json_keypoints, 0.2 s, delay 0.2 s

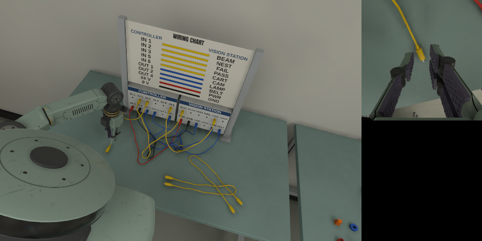R 609 139 83, -11 5 -99, -39 -92 0, 25. Base. Camera -32 -233 1041, 66 8 -75, 24 -96 12
{"arm": {"points": [622.3, 132.9, 202.3, 617.9, 159.4, 83.2, 600.6, 118.2, 83.0]}, "base": [0.0, 0.0, 0.000]}

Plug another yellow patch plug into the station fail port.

{"arm": {"points": [596.0, 150.5, 184.5, 582.7, 173.9, 65.4, 580.3, 129.3, 65.3]}}
